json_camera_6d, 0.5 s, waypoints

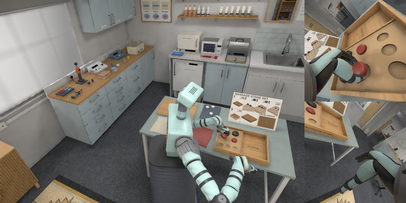R 615 475 1192, 7 82 57, 96 -20 18, 81, tips 13 -10 103, 18 89 104, 3 90 105. L 650 305 1650, 6 82 57, -100 8 -1, 38, tips 13 -13 104, 17 -64 105, 3 -63 105. Base. Camera 1296, -6 -82 -57
{"right": {"position": [0.615, 0.475, 1.192], "rotation": [-0.262, -0.536, 0.803, 0.963, -0.202, 0.180], "gripper": 0.081, "thumb": [0.013, -0.010, 0.103], "index": [0.018, 0.089, 0.104], "middle": [0.003, 0.090, 0.105]}, "left": {"position": [0.650, 0.305, 1.650], "rotation": [0.057, 0.571, -0.819, -0.996, 0.084, -0.011], "gripper": 0.038, "thumb": [0.013, -0.013, 0.104], "index": [0.017, -0.064, 0.105], "middle": [0.003, -0.063, 0.105]}, "base": [0.000, 0.000, 0.000]}

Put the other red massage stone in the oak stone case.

{"right": {"position": [0.615, 0.475, 1.192], "rotation": [-0.262, -0.536, 0.803, 0.963, -0.202, 0.180], "gripper": 0.081, "thumb": [0.013, -0.010, 0.103], "index": [0.018, 0.089, 0.104], "middle": [0.003, 0.090, 0.105]}, "left": {"position": [0.653, 0.317, 1.659], "rotation": [0.052, 0.567, -0.822, -0.996, 0.084, -0.005], "gripper": 0.023, "thumb": [0.013, -0.031, 0.101], "index": [0.017, -0.054, 0.103], "middle": [0.003, -0.058, 0.104]}, "base": [0.000, 0.000, 0.000]}
